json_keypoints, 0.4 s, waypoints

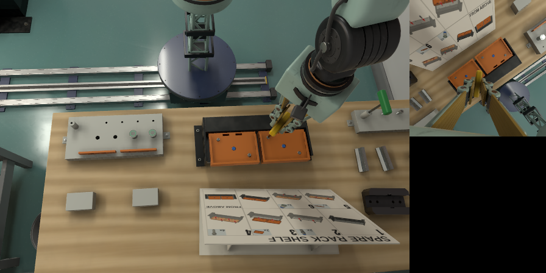R 723 155 202, 0 0 -100, -71 -71 0, 17. Base. Camera 977 -108 871, -32 8 -94, 7 100 6
{"arm": {"points": [723.3, 155.2, 322.2, 735.9, 168.0, 202.1, 710.0, 141.9, 202.2]}, "base": [0.0, 0.0, 0.000]}

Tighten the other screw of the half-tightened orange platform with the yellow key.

{"arm": {"points": [722.9, 154.9, 316.0, 727.9, 163.2, 195.9, 717.6, 146.0, 196.0]}, "base": [0.0, 0.3, 0.000]}
